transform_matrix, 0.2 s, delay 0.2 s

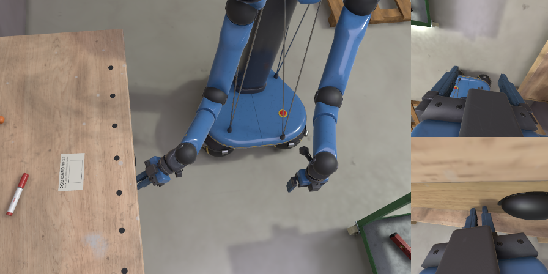R 540 -638 16, 22 -82 -53, -97 -25 0, 14. L 636 -46 56, 0 0 -100, 0 -100 0, 94. Camera 1008 -570 1399, -41 14 -90, 15 99 8
right matrix: 0.132 -0.967 0.217 0.540 -0.513 -0.254 -0.820 -0.638 0.848 -0.003 -0.530 0.016; gripper: 0.014
left matrix: 1.000 0.000 0.000 0.636 0.000 -1.000 0.000 -0.046 0.000 0.000 -1.000 0.056; gripper: 0.094

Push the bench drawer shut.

right matrix: 0.132 -0.967 0.218 0.539 -0.512 -0.255 -0.820 -0.664 0.848 -0.003 -0.529 0.015
left matrix: 1.000 0.000 0.000 0.636 0.000 -1.000 0.000 -0.046 0.000 0.000 -1.000 0.055
